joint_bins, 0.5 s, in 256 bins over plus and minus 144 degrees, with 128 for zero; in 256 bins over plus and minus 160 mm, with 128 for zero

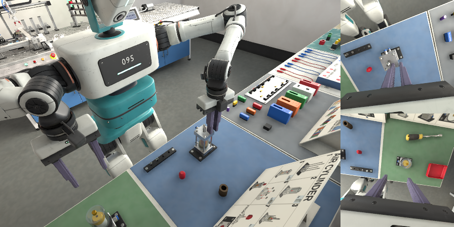R joints 139 73 -121 134 -69 92 63, 304 -288 233, 0 0 -100, -8 -100 0, 71. L joints 107 40 -111 114 -82 76 54, 407 156 136, 0 0 -100, 28 96 0, 16. Torso joints 333. Base. Camera 696 -318 684, -57 51 -65, 71 70 -7

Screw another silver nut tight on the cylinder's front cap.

128 128 128 128 128 128 128 142 131 127 124 128 130 125 180 32 127 128 128 128
